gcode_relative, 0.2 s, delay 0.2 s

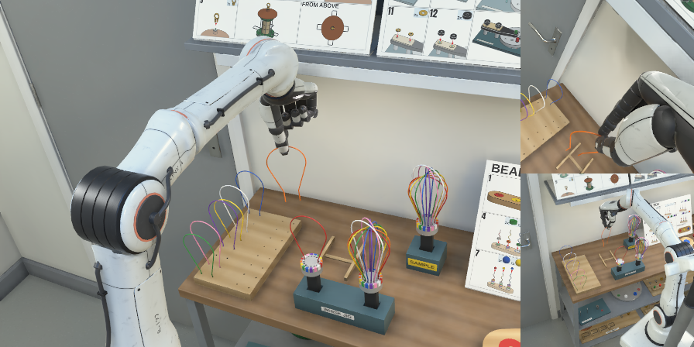R 637 -136 370, 2 0 -100, 100 0 2, 0, tips 21 54 176, 23 75 178, 9 62 100, -14 57 89, -30 56 81. Base. Camera -477 -362 1098, 79 21 -57, 15 -98 -14

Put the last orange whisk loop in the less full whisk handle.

G91 G1 X-25.4 Y-13.3 Z15.0 A-0.4 B0.1 C4.1 S0.0
